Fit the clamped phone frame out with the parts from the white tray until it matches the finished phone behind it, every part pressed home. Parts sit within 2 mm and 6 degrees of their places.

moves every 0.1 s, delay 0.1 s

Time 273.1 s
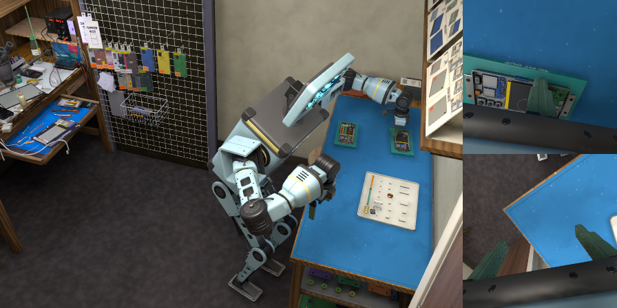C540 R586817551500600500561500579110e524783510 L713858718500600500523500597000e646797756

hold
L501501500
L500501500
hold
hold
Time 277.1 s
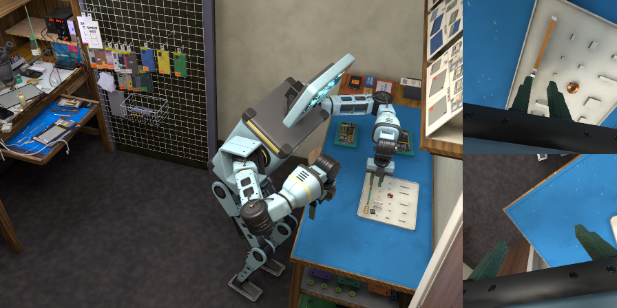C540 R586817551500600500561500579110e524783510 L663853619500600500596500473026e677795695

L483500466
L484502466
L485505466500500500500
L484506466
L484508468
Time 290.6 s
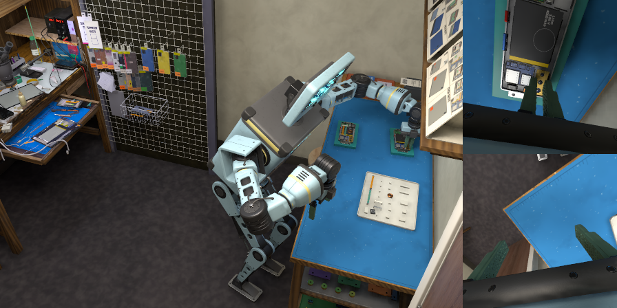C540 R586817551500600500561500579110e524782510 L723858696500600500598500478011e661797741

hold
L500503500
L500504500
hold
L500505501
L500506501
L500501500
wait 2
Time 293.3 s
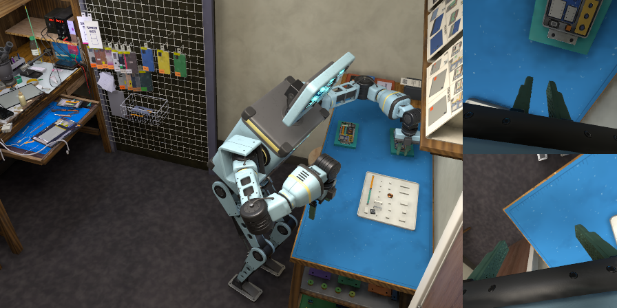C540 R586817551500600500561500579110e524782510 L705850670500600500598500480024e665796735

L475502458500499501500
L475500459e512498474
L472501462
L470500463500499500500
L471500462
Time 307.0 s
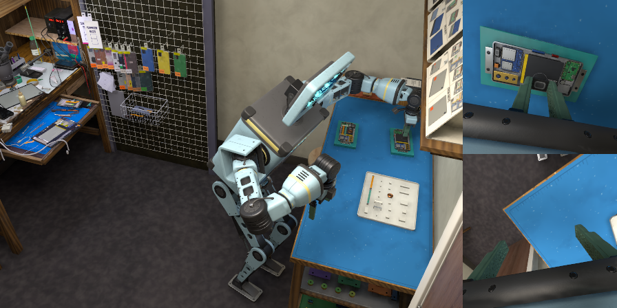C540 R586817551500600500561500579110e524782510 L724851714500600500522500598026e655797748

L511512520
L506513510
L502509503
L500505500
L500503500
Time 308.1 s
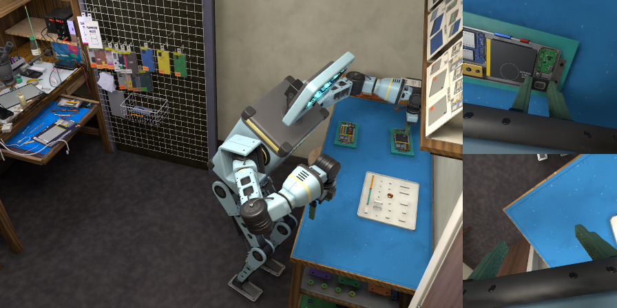C540 R586817551500600500561500579110e524782510 L729857724500600501523499597026e656798747

L503503501
hold
hold
L500500500
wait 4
L500501500
hold
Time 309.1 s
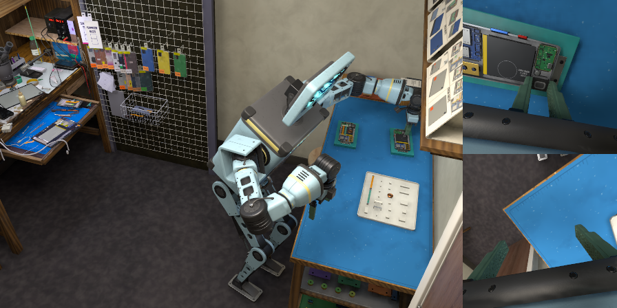C540 R586817551500600500561500579110e524782510 L730858724500600501523499597026e657799746

hold
hold
L499500499
hold
L499501500
hold
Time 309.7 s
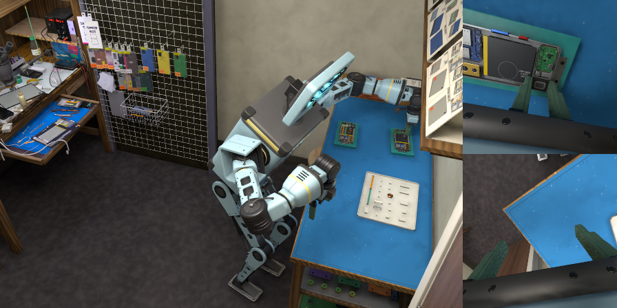C540 R586817551500600500561500579110e524782510 L730858724500600501523499597026e656799746

L500501500
hold
hold
L500500500500500500505
hold
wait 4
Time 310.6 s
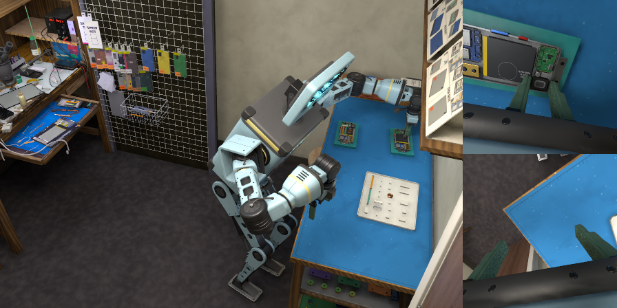C540 R586817551500600500561500579110e524782510 L730858724500600501523499597031e656799746

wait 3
L501499500
L501498500500500500480
L500498500
hold
hold
L500500500500500500490
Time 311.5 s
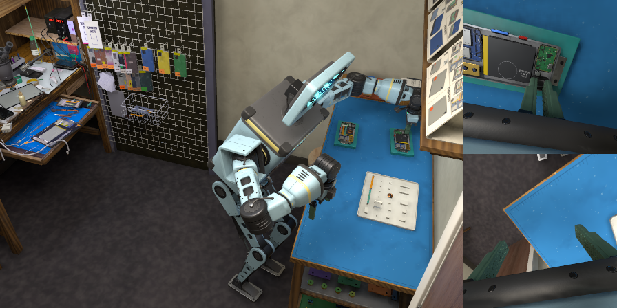C540 R586817551500600500561500579110e524782510 L730858724500600501523499597011e656799746

hold
L500501500
L500502500
L500503500
L500503500
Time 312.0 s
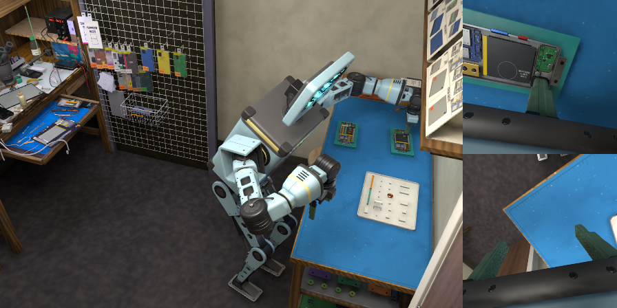C540 R586817551500600500561500579110e524782510 L730858724500600501523499597000e656799746

hold
L500502499
hold
L499504499
hold
L499505499
L499505500
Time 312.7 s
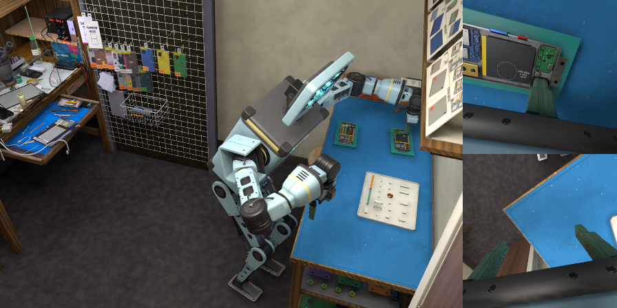C540 R586817551500600500561500579110e524782510 L730859724501600501522499597000e656799747

L500500500500500500500
hold
hold
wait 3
L499500500500500501500
L499499500
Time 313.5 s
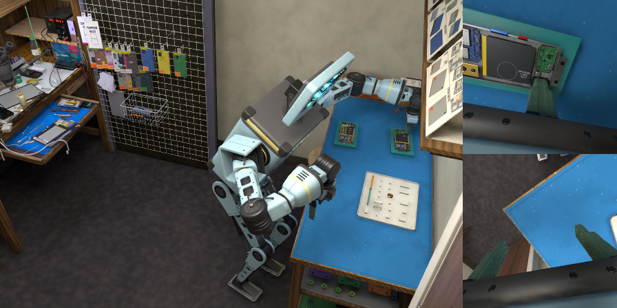C540 R586817551500600500561500579110e524782510 L730859724500600501522499597000e656799747

L500497500
L499496499
L497497497
L495498496
L495498497499500500500
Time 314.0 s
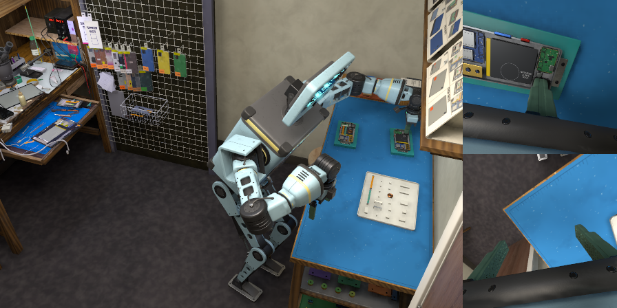C540 R586817551500600500561500579110e524782510 L729857723500600501522499597000e656798747

L495499497
L495500497
L496500496
L496500497
L495500497
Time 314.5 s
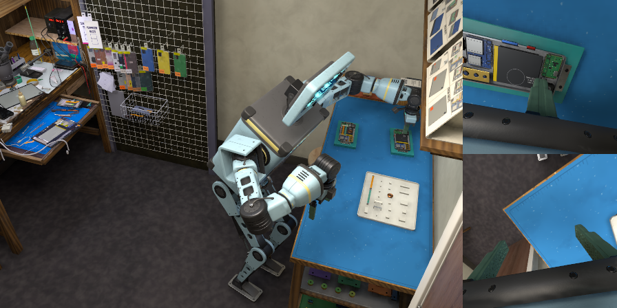C540 R586817551500600500561500579110e524782510 L726857721500600500523500597000e655798749

L495500497
L496500497
L496500497
L495500496
L495499496
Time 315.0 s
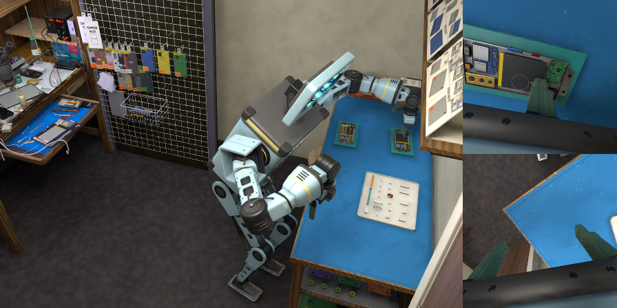C540 R586817551500600500561500579110e524782510 L724857720500600500523500597000e653797750

L495499496499501501500
L496500497
L497502498500500500500
L499503499
L500503500
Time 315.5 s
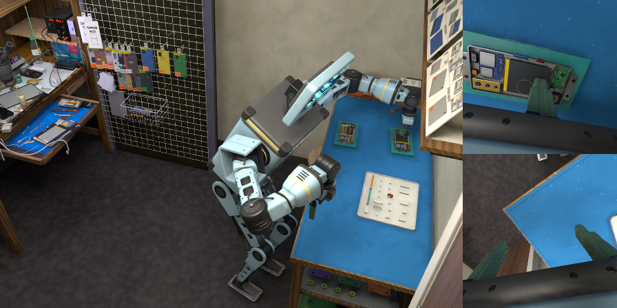C540 R586817551500600500561500579110e524782510 L722857718499600500523501597000e652797751

L500503500
hold
L499502500
L500502500
hold
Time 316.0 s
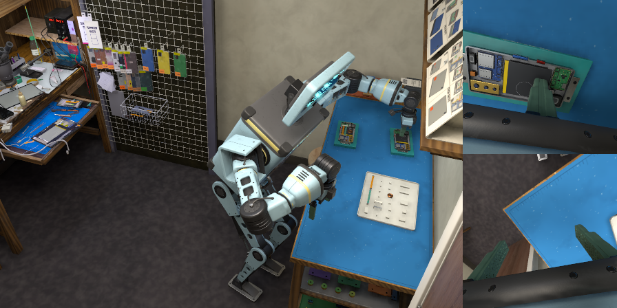C540 R586817551500600500561500579110e524782510 L722858718499600500523501597000e652797751

L501502500
L500502500
hold
L500503500
hold
L500504500
L500505500
L500506500
hold
L501501500500500500500
hold
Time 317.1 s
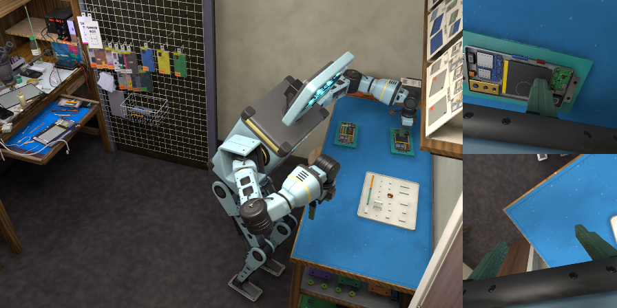C540 R586817551500600500561500579110e524782510 L722859718500600500523500597000e652797751

hold
L500501501
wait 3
L500499501500500501500
L500497501
L501496498
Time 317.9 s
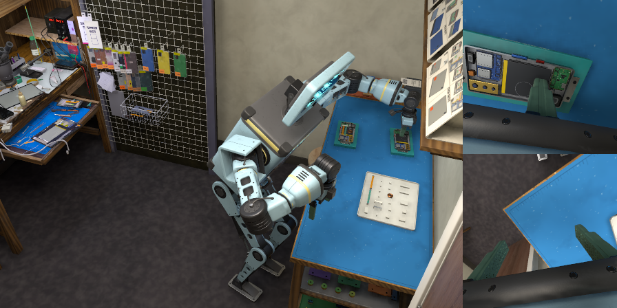C540 R586817551500600500561500579110e524782510 L722858718499600499523501597000e653797751

L500497495
L499498494
L499499494
L499499495
L499499494
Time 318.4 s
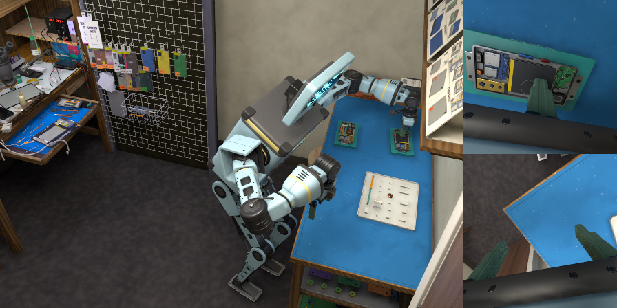C540 R586817551500600500561500579110e524782510 L722857716499600499523501597000e653797750

L498500494
L498500494
L498500495
L498500494
L498501494
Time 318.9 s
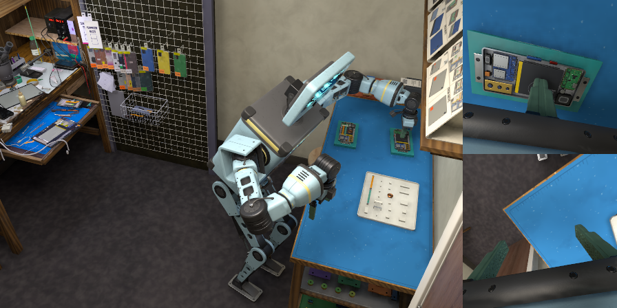C540 R586817551500600500561500579110e524782510 L721857713499600499523501597000e654798750

L498501495
L498500495
L499500494
L499500494
L498500495
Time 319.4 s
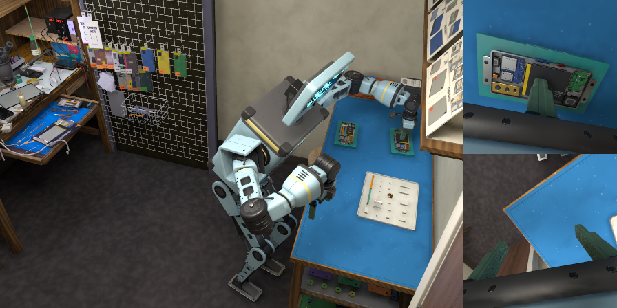C540 R586817551500600500561500579110e524782510 L720857710499600499523501597000e654798749

L498500495
L498500495
L498500494
L499502496
L500503499
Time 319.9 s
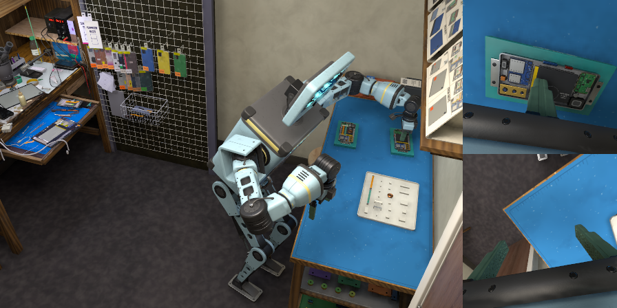C540 R586817551500600500561500579110e524782510 L719857707499600499523501597000e655798749

L500503501
L500503500
hold
L501502499
L501502500
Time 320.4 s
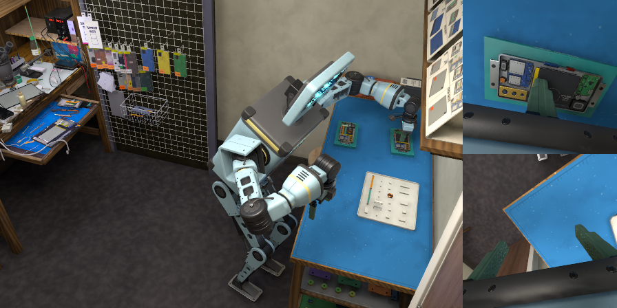C540 R586817551500600500561500579110e524782510 L719859707499600499523501597000e655798748

hold
L501503499
L501504499
L501504500
L501505500
hold
L501506501
hold
L501501500
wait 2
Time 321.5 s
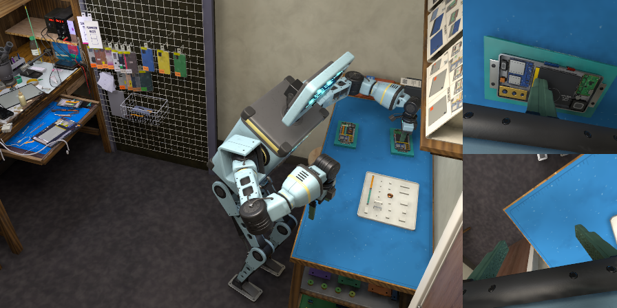C540 R586817551500600500561500579110e524782510 L719859707499600500523501597000e655798748

hold
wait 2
L501499501
L501497502500500500525
L501495504501500499500
L500494507501500499540
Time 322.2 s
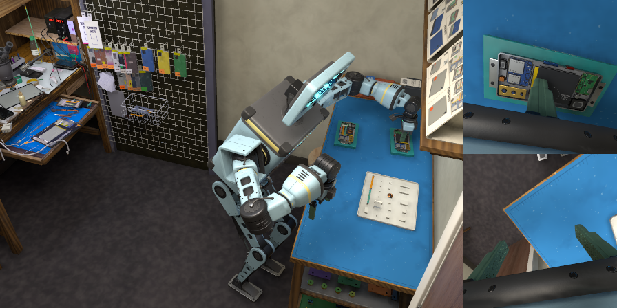C540 R586817551500600500561500579110e524782510 L720858707499600500523501597003e655798748

L499496510500499499533
L499498512500499500540
L500500510500500500531
L500501507
L499502504
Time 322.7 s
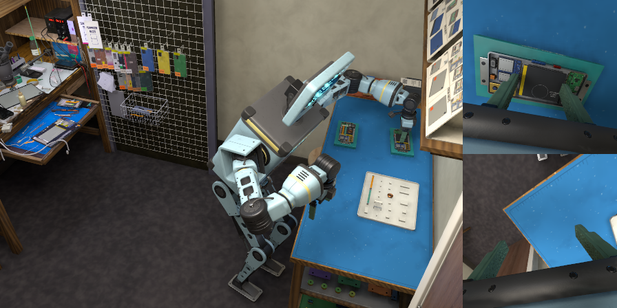C540 R586817551500600500561500579110e524782510 L719856712500600500522500597075e653797751

L499503501
L500504500
L501504500
hold
hold
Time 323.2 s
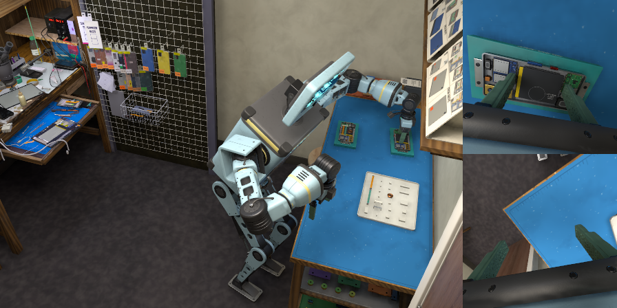C540 R586817551500600500561500579110e524782510 L719858713500600500522500597077e652797751

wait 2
L500501500
L500502500
hold
L500501500
hold
L500501499
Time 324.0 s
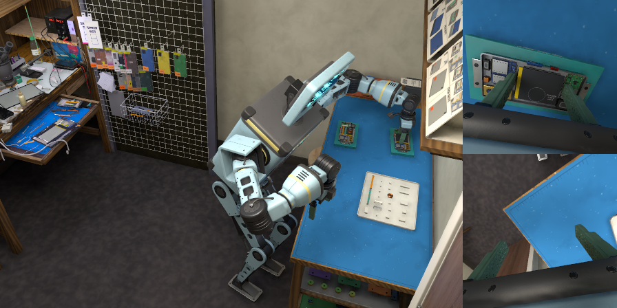C540 R586817551500600500561500579110e524782510 L719859713500600500522500597077e652797751

hold
L500500500
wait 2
L500500500500500500497
hold
L500500500500500500497
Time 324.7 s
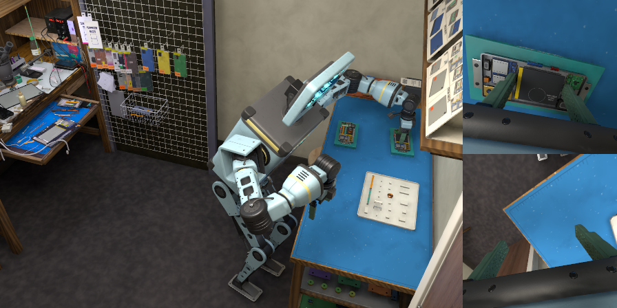C540 R586817551500600500561500579110e524782510 L719859713500600500522500597074e652797751

hold
L500500500500500500497
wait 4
L500499500
L500498500
L500498499
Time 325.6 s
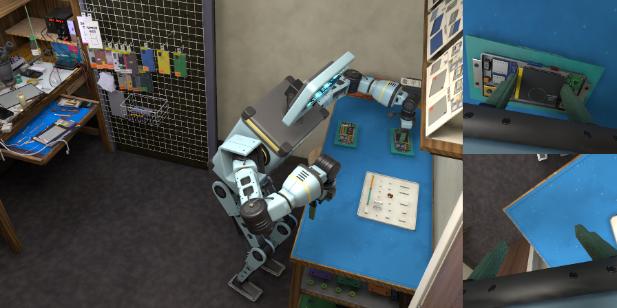C540 R586817551500600500561500579110e524782510 L719859713500600500522500597072e652797751

L500498499
hold
L500499500
hold
hold
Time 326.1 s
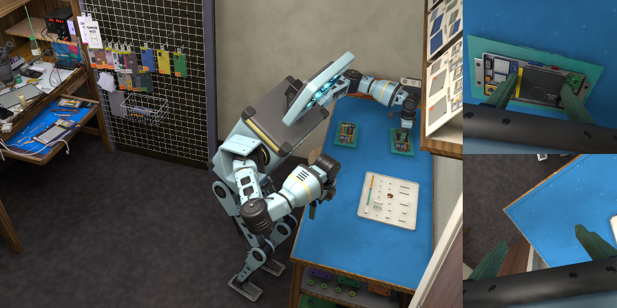C540 R586817551500600500561500579110e524782510 L719858713500600500522500597072e652797751

hold
L500501500
hold
L499502500
L500502500
L500502500500500500497
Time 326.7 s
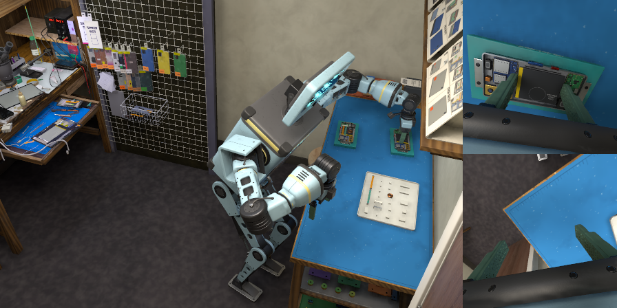C540 R586817551500600500561500579110e524782510 L719858713500600500522500597069e652797751

hold
L500500500500500500497
hold
L500500500500500500497
hold
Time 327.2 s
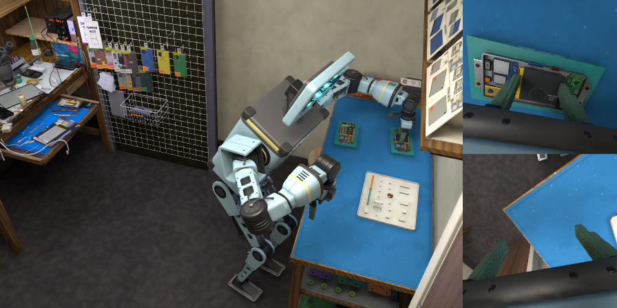C540 R586817551500600500561500579110e524782510 L719859713500600500522500597063e652797751

L500500500500500500497
hold
L500500500500500500497
L500500500500500500520
hold
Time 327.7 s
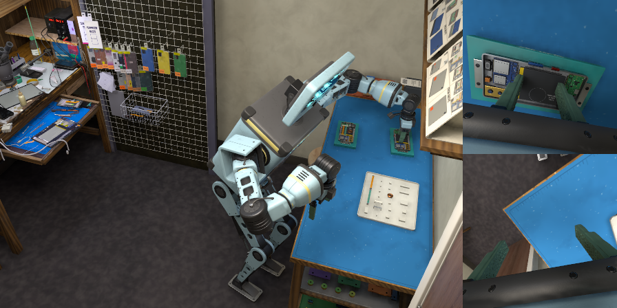C540 R586817551500600500561500579110e524782510 L719859713500600500522500597054e652797751

hold
hold
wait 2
L500499500
L500497500
L501495500500500500473
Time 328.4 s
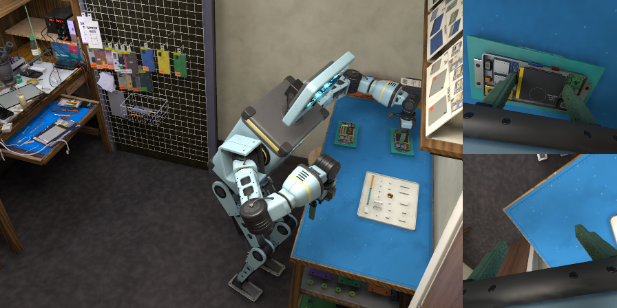C540 R586817551500600500561500579110e524782510 L719858713500600500522500597077e652797751

L502496501
L503497501500500500460
L503498500500500500465
L503499500500500500460
L503501499500500500469
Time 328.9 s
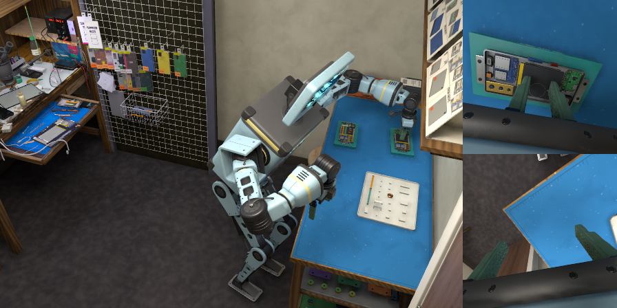C540 R586817551500600500561500579110e524782510 L720857713500600500522500597024e653797750

L503501499
L501502499
L500503500
L500504501
L500503501
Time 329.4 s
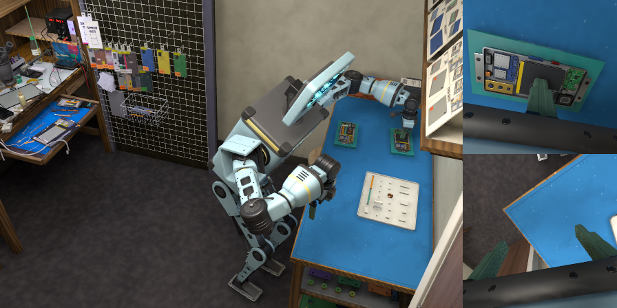C540 R586817551500600500561500579110e524782510 L721858713500600500522500597000e654798750

L500503500
L500503500
hold
L500502500
hold
L500503500
hold
L500504500
hold
L500505500
L500506500
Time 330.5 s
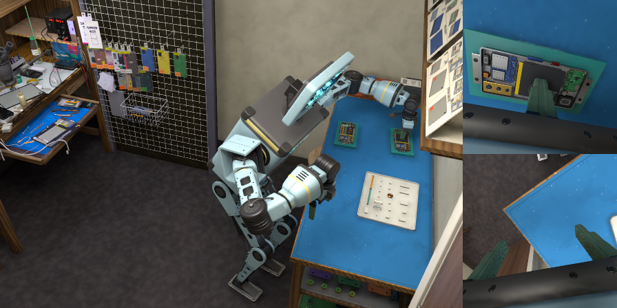C540 R586817551500600500561500579110e524782510 L721859713500600500522500597000e654798750

hold
L501501500
L500501500
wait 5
L500503500
L500506500
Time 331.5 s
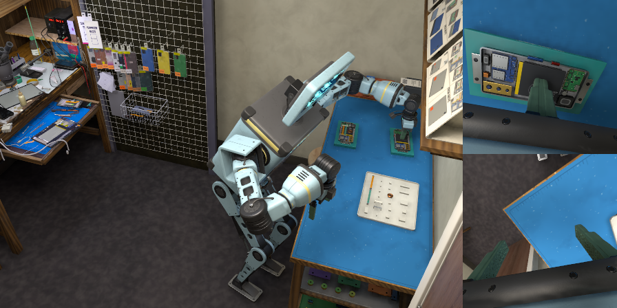C540 R586817551500600500561500579110e524782510 L721859713500600500522500597000e654798750

L500509500
L500512500
L499515500
L499516500
L499517500
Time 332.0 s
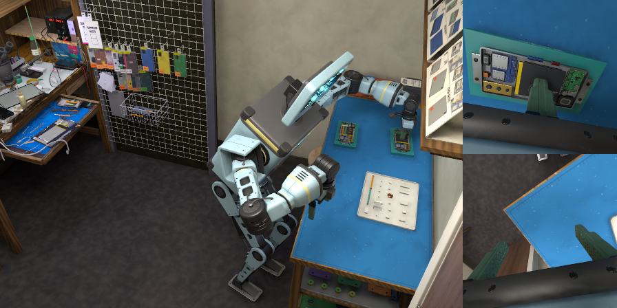C540 R586817550500600500561500579110e524782510 L721859713501600500522500597000e654798750

L499518500
hold
L500519500
hold
hold
hold
hold
hold
L499518500
hold
L499519500
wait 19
L499515500
L499510499
L498500496
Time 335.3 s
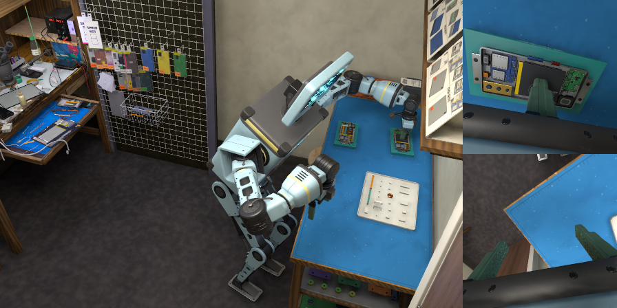C540 R586817550500600500561500579110e524782510 L721859713501600500522500597000e654798750

L495491490500501501535
L491489476
L486493464500501500500
L483498458500502500500
L483501457500502500500
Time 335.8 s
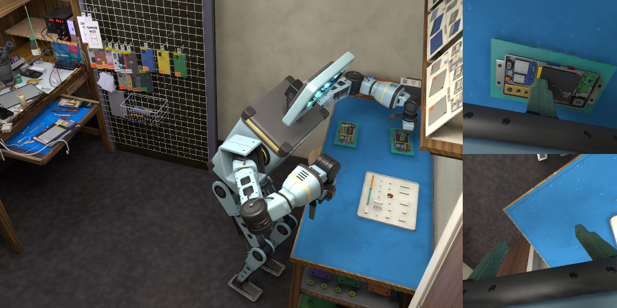C540 R586817551500600500561500579110e524782510 L717856703500600500524500597000e655798748

L482503456500502500500
L482503454500502500500
L482502454500502501500
L482502456500503501500e514505479
L482503457
